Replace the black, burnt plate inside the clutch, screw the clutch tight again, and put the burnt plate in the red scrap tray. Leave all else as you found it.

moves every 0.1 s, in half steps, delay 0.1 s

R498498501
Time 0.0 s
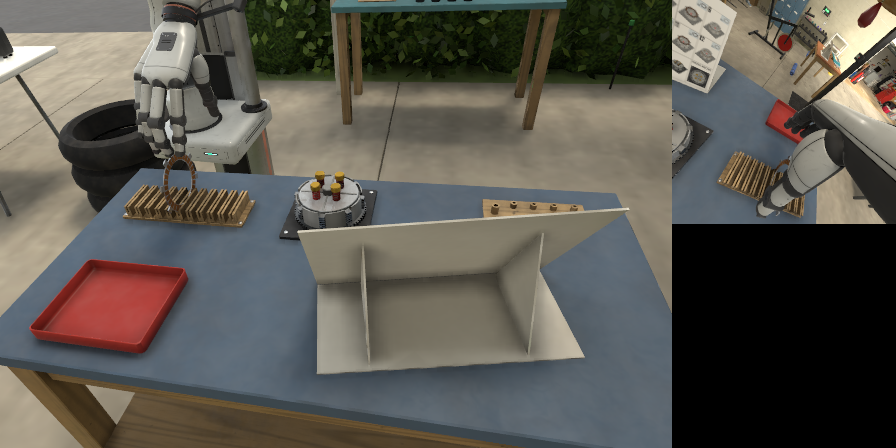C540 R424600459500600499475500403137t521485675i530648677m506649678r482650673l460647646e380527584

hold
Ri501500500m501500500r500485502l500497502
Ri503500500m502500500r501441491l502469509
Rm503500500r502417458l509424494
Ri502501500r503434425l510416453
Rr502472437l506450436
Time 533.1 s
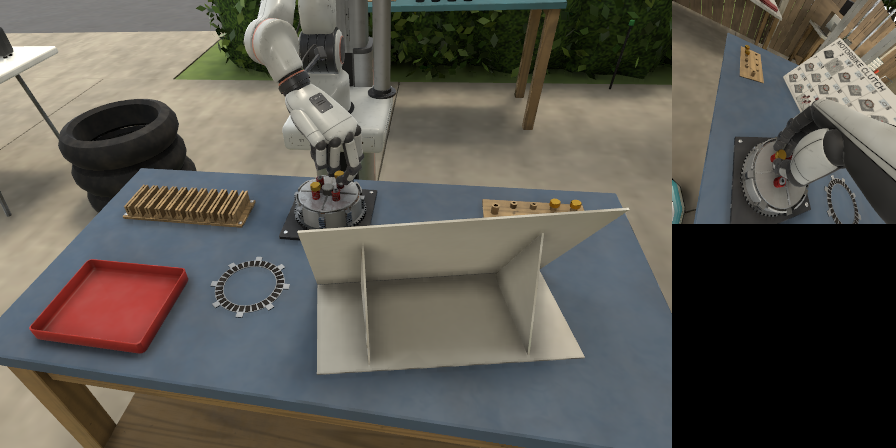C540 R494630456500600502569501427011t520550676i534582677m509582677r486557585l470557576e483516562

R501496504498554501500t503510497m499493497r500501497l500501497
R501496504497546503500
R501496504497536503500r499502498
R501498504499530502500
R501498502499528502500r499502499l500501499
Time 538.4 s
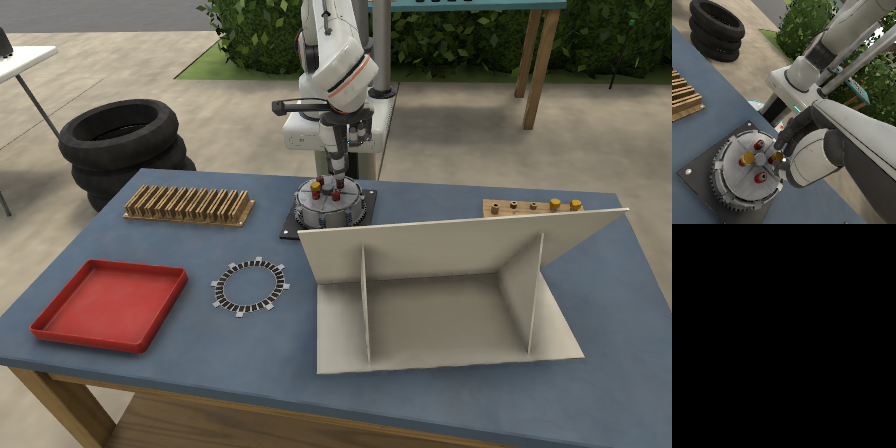C540 R495628455502600499485501599016t521547676i534584677m508583676r486561579l469560572e491532521

R501498502501390502500t501499500r500497510l501497508
R501498502501390502500i500501501m500502501l500499505
R501498504499390502500r500500505l500500504
R501496504500392500500r500500503l501500502
R501496504500388500500r500500503l501500502
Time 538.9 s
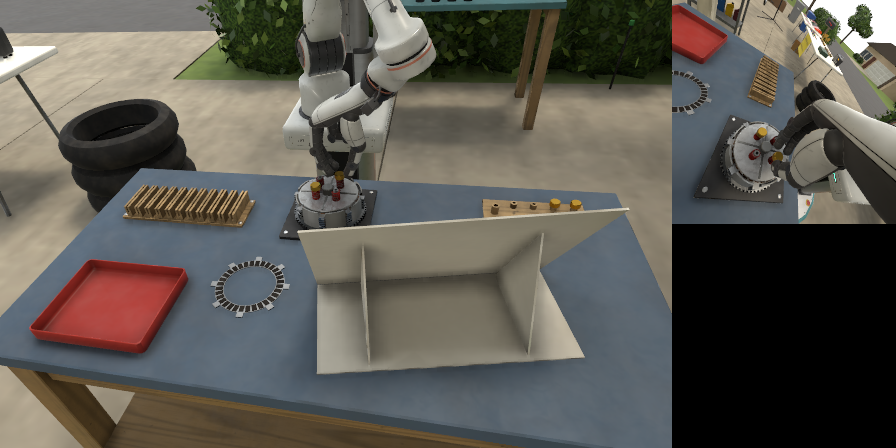C540 R495628456501600501408500538020t522546676i534587678m509587678r486558590l469557581e497523537

R501496504498390499500l501500502
R500496506498392499500l500499502
R500498506499394498500
R500498506499404498500
R498496506497418497500
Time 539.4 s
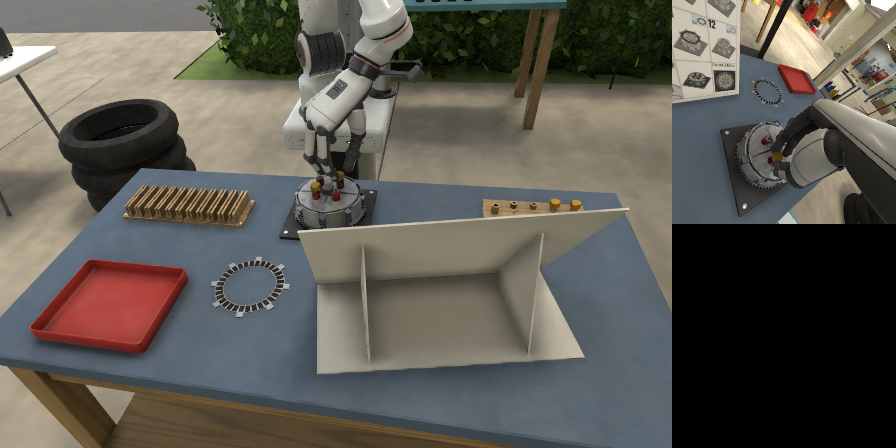C540 R495627456500600503419501441020t522546676i534587678m509587678r486558593l469555584e488516565

R499498504497426497500
R499498504497440497500
R498498501497460497500
R498496501499468498500
R498498501499470498500
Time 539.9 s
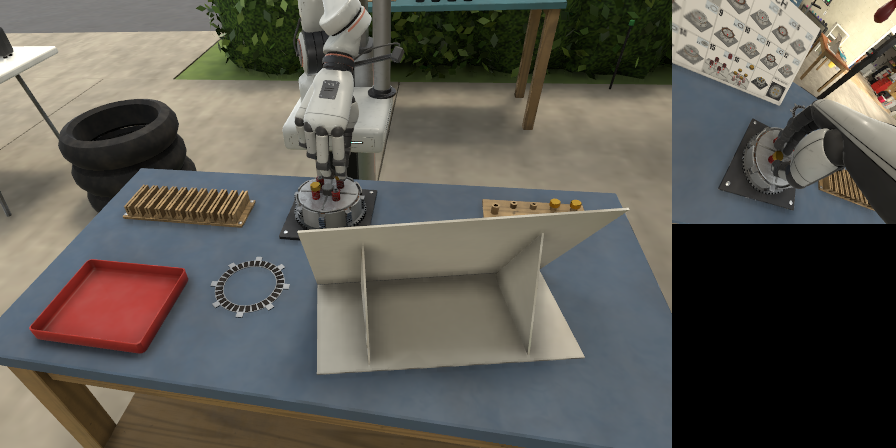C540 R495627457499600501469501405020t522546676i534587678m509587678r486558593l469555584e484516579

R499498502499468498500
R498498501499468498500
R498498501499470498500
R498500501499470498500
R498500501501470498500
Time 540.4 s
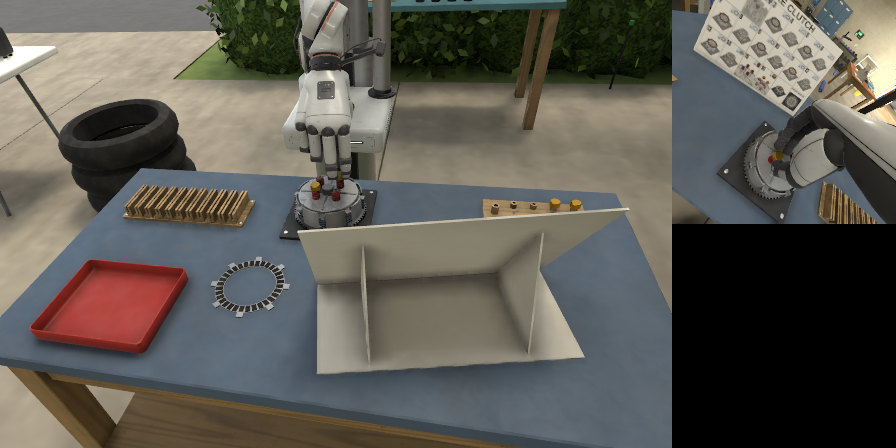C540 R495627457499600501498501400020t522546676i534587678m509587678r486558593l469555584e484516581

R498498501501470498500
R498498499501470498500
R498500499499470498500
R500500500499470498500
R499498502501470498500
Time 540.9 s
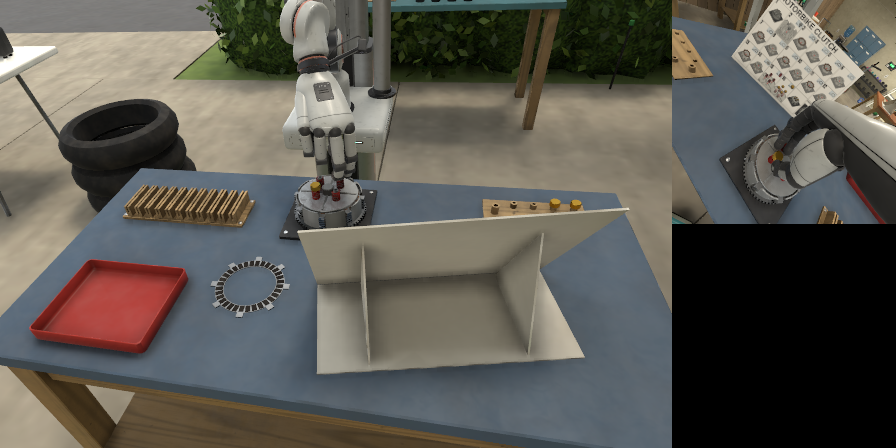C540 R495627456499600500526501404020t522546676i534587678m509587678r486558593l469555584e485516579

R498498501501464498500
R498500501501454498500
R498500499501448498500
R498500499501446496500
R496500501503438497500
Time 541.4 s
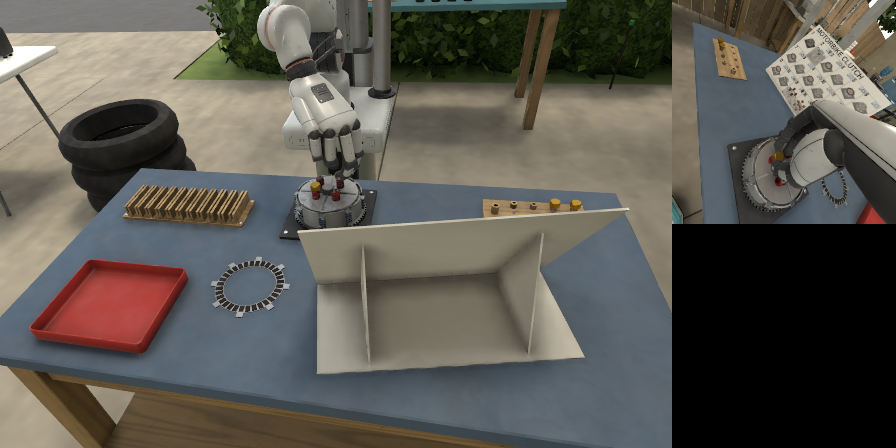C540 R494627456499600500561501420020t522546676i534587678m509587678r486558593l469555584e485515571

R496500501502422499500
R496502499502410499500
R498506499502400499500
R498510499504396499500
R498516499504392499500
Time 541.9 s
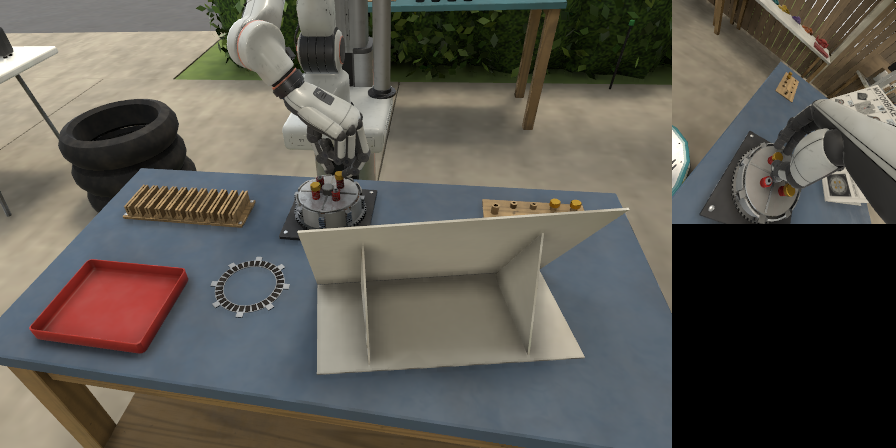C540 R494627456499600498599501485020t522546676i534587678m509587678r486558593l469555584e480519549

R498520499506404500500
R498514501506446500500
hold
R499498504504498501500
hold
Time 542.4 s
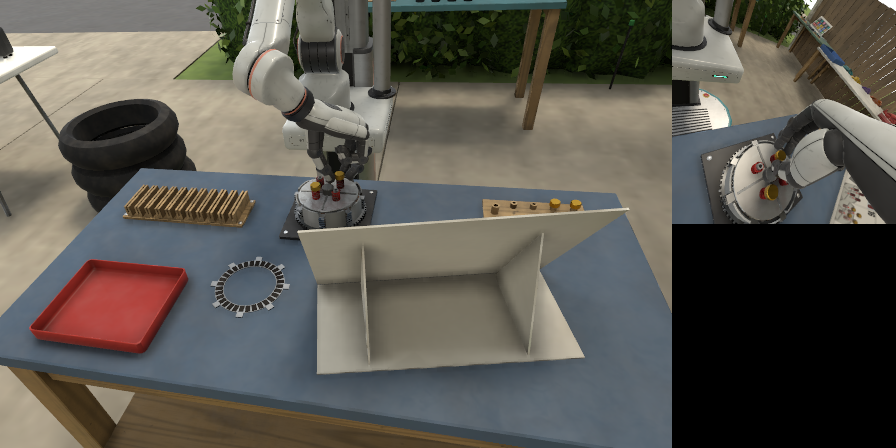C540 R494630456501600499588500547020t522546676i534587678m509587678r486558593l469555584e479526530

hold
R499500502t500503500i500497500m500497500
Ri500497499m500498499l501500500
Rt500501501i500497500m500498500
Rt500499500i500495500m500496500
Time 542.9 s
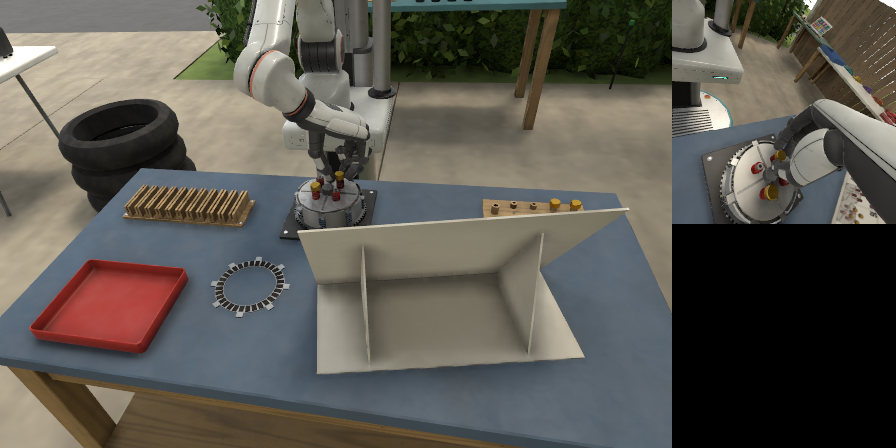C540 R494630456500600500588500547016t522547676i534584678m508585678r486558593l469555584e479526529

hold
Ri500494500m500495500
Rt500506499i499498499m500499499
Rt501511498i499496498m500497498r500500497l500501497
Rt501515496i498494497m500495497r500500496l501501496
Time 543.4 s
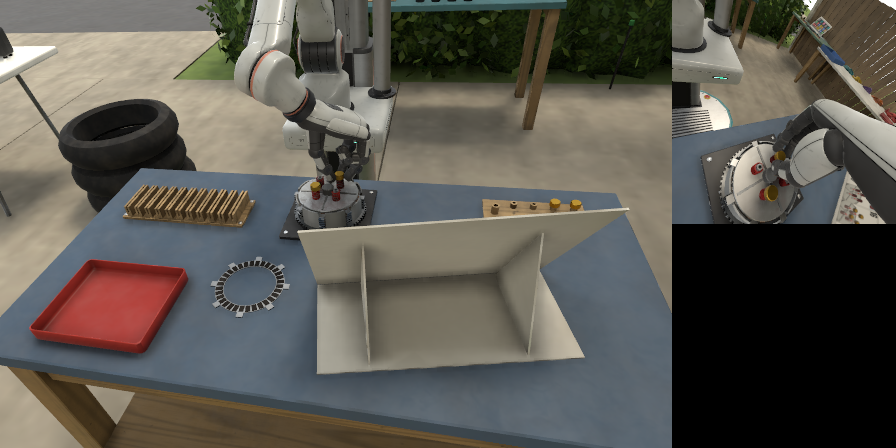C540 R494630456500600500588500547013t522547677i534580678m509582678r486558593l470555584e479526529

R499498502500508500500r500500496
R499498502499546502500t501514496i498492497m500493497r500500496l501501497
R499498504499586502500r500500496l501501497
R499498504498606501500r500501496l500501497
R499498504496608501500r500501496l500501497
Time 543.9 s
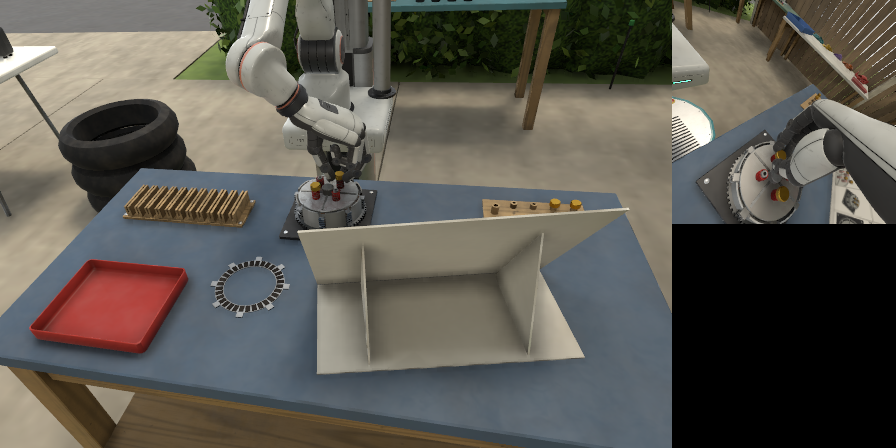C540 R494631456499600502600501505011t521549676i534580678m509582677r486558587l470557578e479523537

R499498504496602501500
R499498504496594501500r500501496l500501497
R499498504495582503500
R499498504495566503500
R499498504495556503500i499493498r499502498l500501498
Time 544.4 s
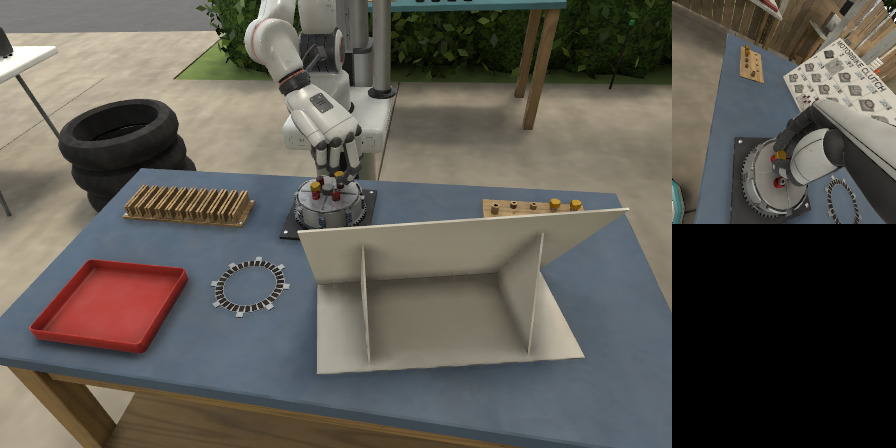C540 R494630456500600502568501427011t521549676i534580678m509582677r486559581l469559574e483516562

R499498504497552503500
R499498504499546502500
R499498504498536501500
R499500504497530503500
R499500504499528504500
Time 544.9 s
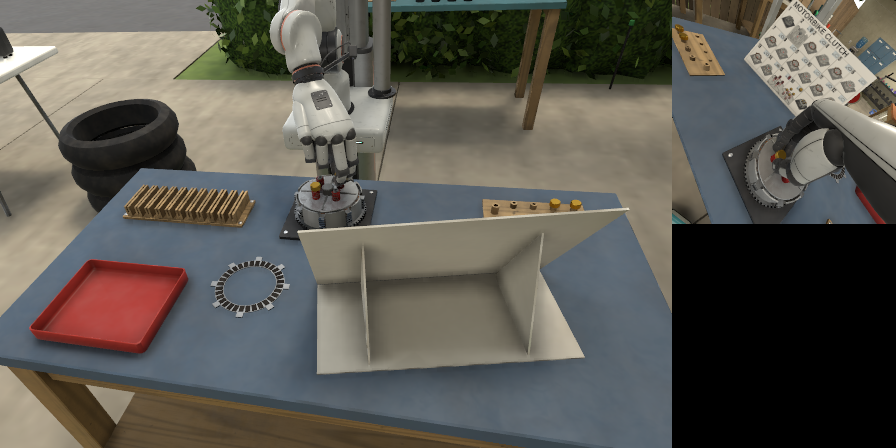C540 R494630456501600501532500405011t521550676i534581678m509582678r486561580l469560572e485515575

R499500504499526502500
R499500504499526502500
R499500504499528502500t503512496i498492497
R499500504501526502500
R499500504501528502500
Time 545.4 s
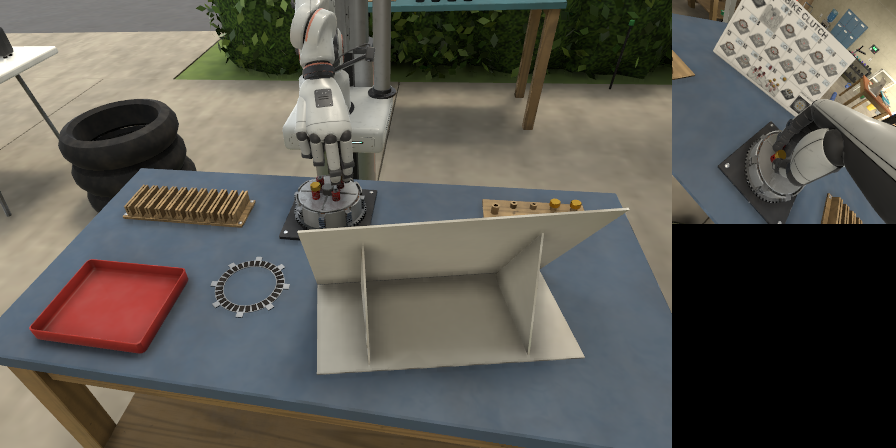C540 R495630456500600500506500400011t521550676i534581678m509582678r486561580l469560572e485516579

R499500504501528502500
R499498504499528502500
R499498502499530502500
R499498502499530502500
R499498502501530502500
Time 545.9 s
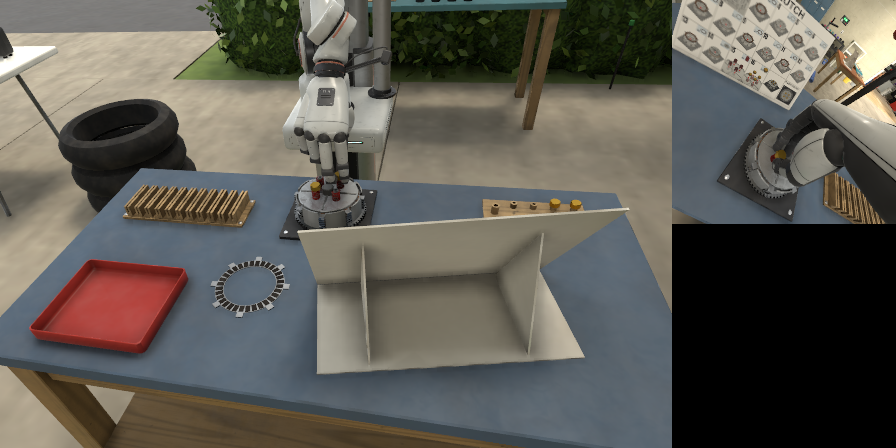C540 R495630456500600500479500402011t521550676i534581678m509582678r486561580l469560572e484516579

R499498502501528502500
R499500504501536502500
R499498502499556502500
R499498502499572502500
R499498502501584502500
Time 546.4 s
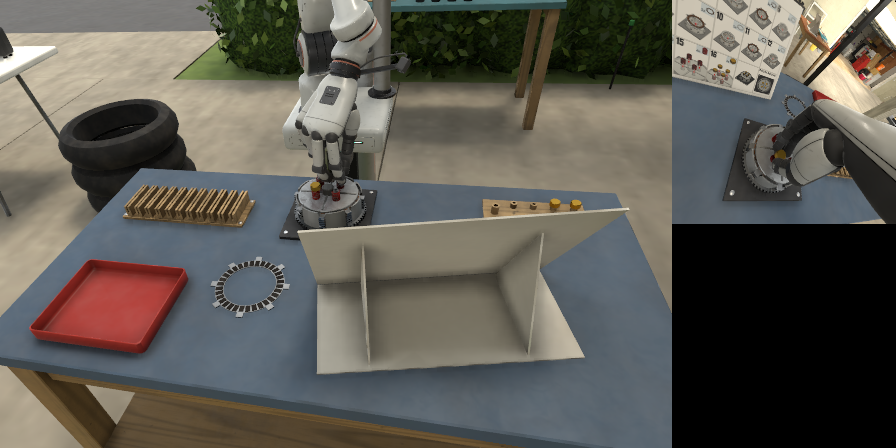C540 R495630456501600500442500418011t522550676i535581678m509582678r486561580l469560572e484515574

R500498500501596502500
R500498500501604502500
R500498500503606503500
R498498499504608501500
R498498499502608501500
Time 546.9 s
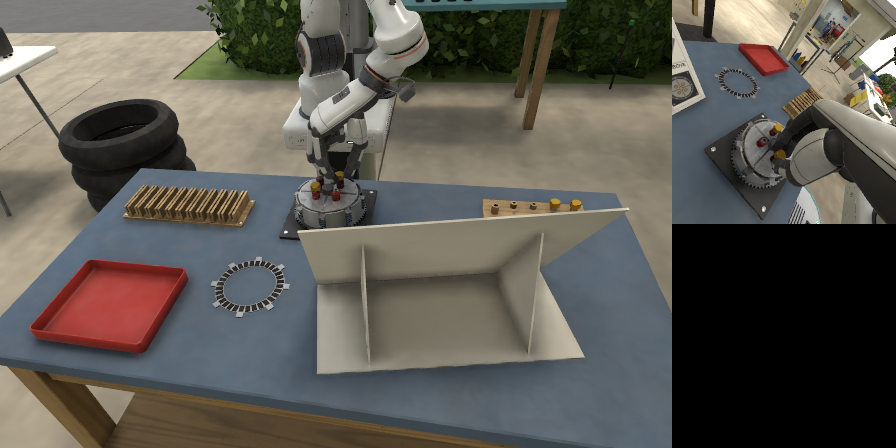C540 R495631456500600499400500499011t522549676i535581678m509581677r486561580l469560572e494518551

R498498501502608501500
R498498501502608499500
R498498501502610499500
R498498501501608498500
R498498501501610498500
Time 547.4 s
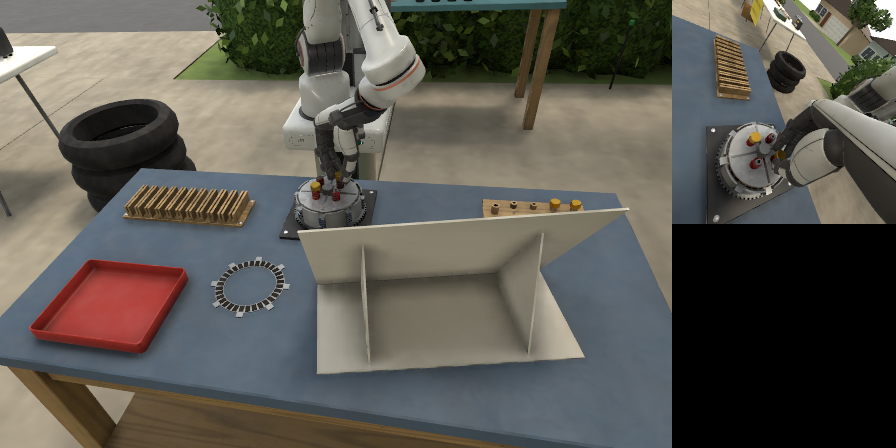C540 R495631456499600500447500585011t522549676i534581678m509581677r486561580l469560572e497529526

R498498501501610498500
R498498501499606498500
R497498503499606498500
R497498503499588498500
R497496503497548495500t502514496m500496498
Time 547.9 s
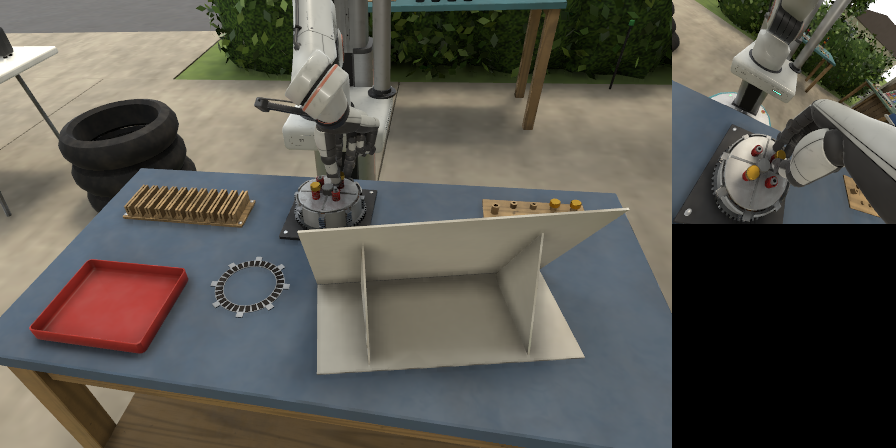C540 R495631455498600501544500590010t522549676i534580678m509580677r486561580l469560572e486533519

hold
hold
R498498501t502511497i498494498
R497498503t501504499i499498499m500499499
Rt500499500i500501500m500501500
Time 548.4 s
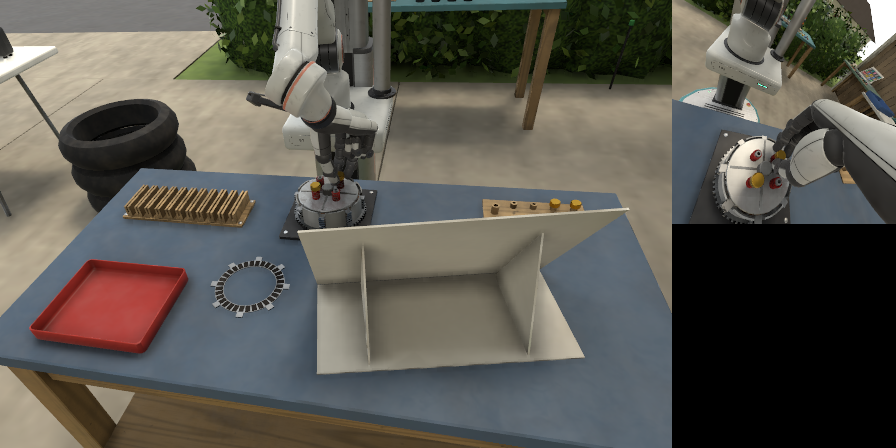C540 R495631455500600500554500584011t522549676i534580678m509581677r486561580l469560572e484531521

R498498501500500500500t500499500m500501500
Rt500499500i500502500m500502500
Rt500498500i500502500m500502500
Ri500502500m500502500
Rm500502500
Rt500501500
R497496503500492500500
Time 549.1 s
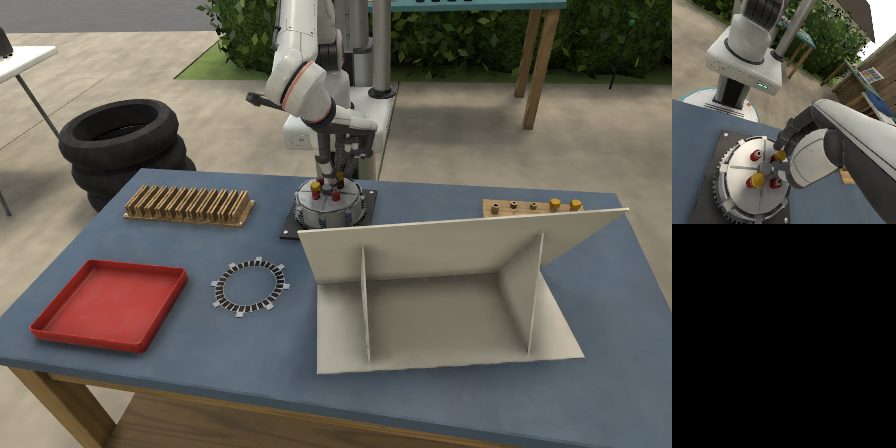C540 R494631455500600500554500584018t521545676i534584678m509585677r486561580l469560572e483531521

R499488502500454500500i500503500m500501500r500499502l501498503
R502482501498414499500l501498504
R504484501500394500500r500499502l501498503
R501490502502390501500m500501500r500500505l501498505
R502494501501388502500i499500500r500499506l501499505
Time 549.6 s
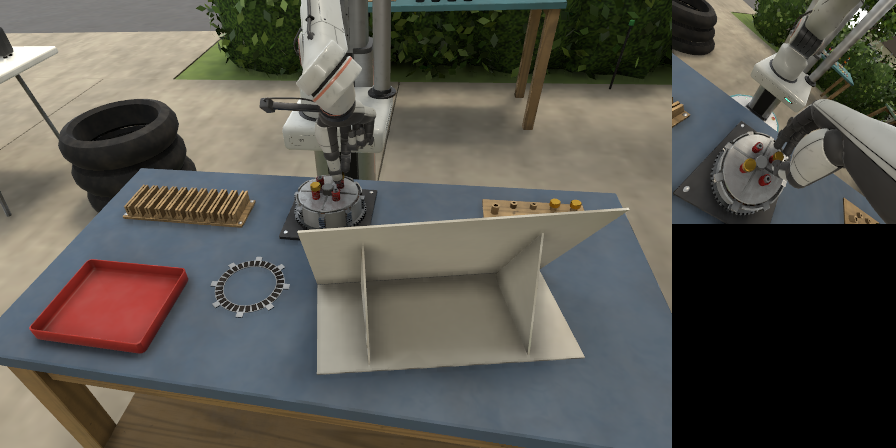C540 R495628455501600499504501600019t521546676i534587678m509586677r486560582l469558575e489532521

R504496501501388502500r500499504l500500505
R503498503501392502500r500500503l500500504
R501498504501390502500r500500503
R501498504499388502500r500500503l501500502
R501496504500390500500r500500503l501500502
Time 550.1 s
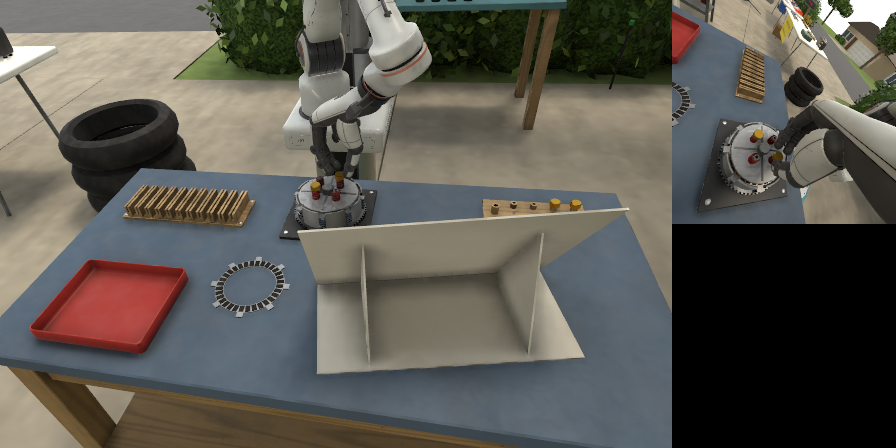C540 R495628456501600501416500554020t521546676i533587678m509587677r486559590l469556582e497525533

R501496504500390500500r500499502l501499501
R499496504498392499500r500499502l500499501
R501498504498392499500
R498498506499394498500r500499501
R498498506499404498500l501500500
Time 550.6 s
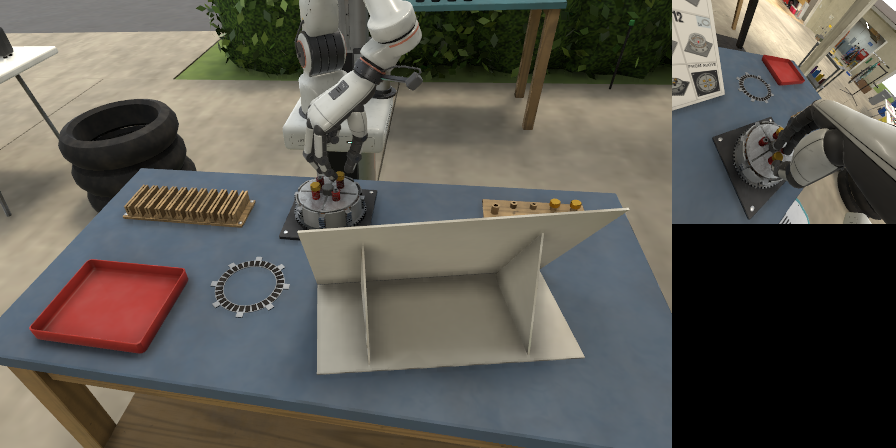C540 R495628456500600502410501457020t521546676i533587678m509587677r486558593l469555585e490516559

R498496506497416497500
R501496504497428497500
R499496504497444497500
R497498503497460497500
R498498501499466498500
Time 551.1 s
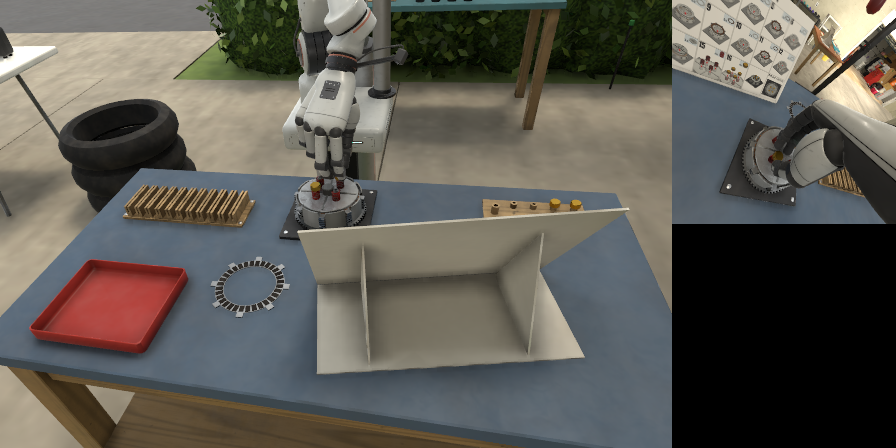C540 R495627457499600502463501407020t521546676i533587678m509587677r486557594l470555585e484515578

R498498501499468498500
R498498501499470498500
R498498501499470498500
R498498501499470498500
R498498501501470498500
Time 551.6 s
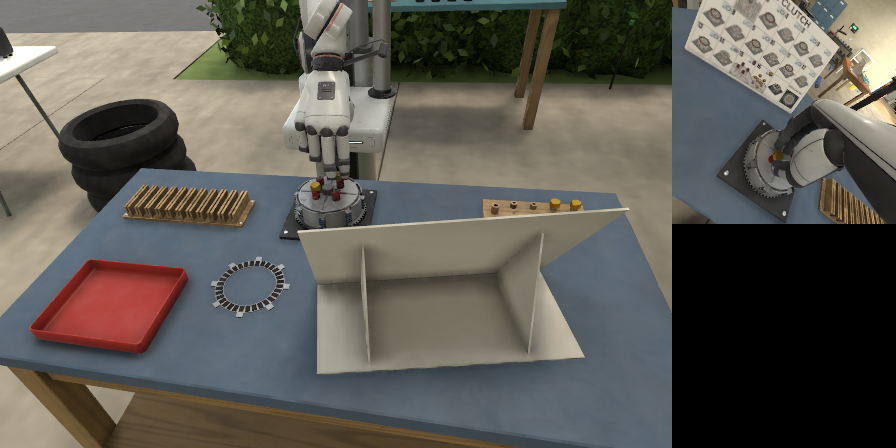C540 R495627457499600501496501400020t521546676i533587678m509587677r486557594l470555585e484516581

R498500501501470498500
R498500499499470498500
R498500499499472498500
R499498502501472498500
R499498502501470498500
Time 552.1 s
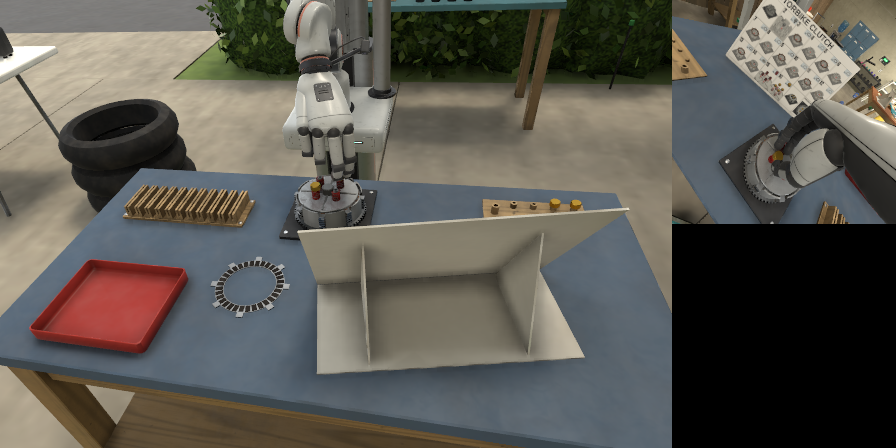C540 R494627457499600500521501402020t521546676i533587678m509587677r486557594l470555585e485516579

R498500501501470498500
R498500499501462498500
R498498499501454498500
R498498499501450498500
R498500501501450496500
